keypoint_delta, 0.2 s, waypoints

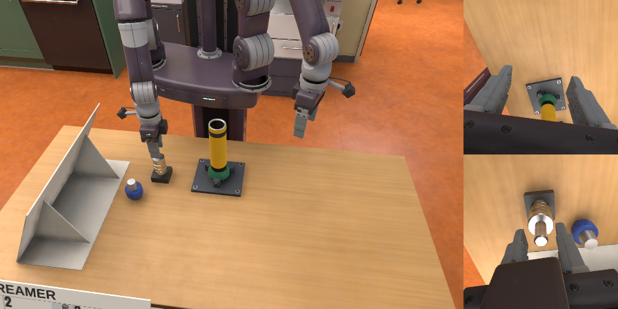R -240 756 765, 0 100 0, -3 0 -100, 40. L 206 595 702, 0 100 0, -50 0 -86, 74. Base. Camera 893, 0 71 70, 100 -1 0

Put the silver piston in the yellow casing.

R499504500501500489501500513 L501499499499501502498501502 B501500500
